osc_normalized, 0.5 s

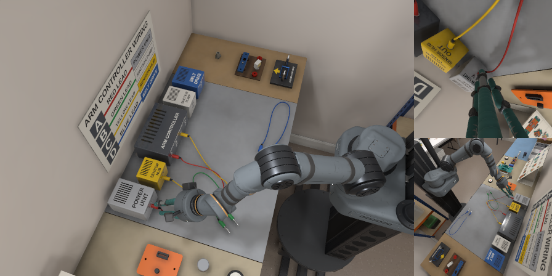R 680 316 871, 70 0 -72, -72 -1 -70, 26. Camera 413 615 1963, 16 -48 -86, -95 -30 -1

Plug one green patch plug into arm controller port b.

[-0.229, -0.021, 0.089, 0.002, 0.032, 0.698, 0.59]
